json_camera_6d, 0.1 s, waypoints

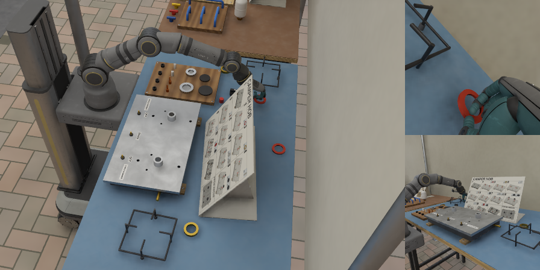R 214 -144 1743, -3 65 76, 99 15 -9, 0, tips 14 30 90, 16 46 91, 5 37 55. Base. Camera 1229, 3 -65 -76
{"arm": {"position": [0.214, -0.144, 1.743], "rotation": [0.169, -0.744, 0.647, 0.985, 0.145, -0.090], "gripper": 0.000, "thumb": [0.014, 0.030, 0.090], "index": [0.016, 0.046, 0.091], "middle": [0.005, 0.037, 0.055]}, "base": [0.000, 0.000, 0.000]}

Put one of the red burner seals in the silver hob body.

{"arm": {"position": [0.213, -0.146, 1.740], "rotation": [0.169, -0.742, 0.648, 0.985, 0.146, -0.089], "gripper": 0.001, "thumb": [0.015, 0.033, 0.089], "index": [0.016, 0.043, 0.090], "middle": [0.005, 0.037, 0.055]}, "base": [0.001, 0.000, 0.000]}
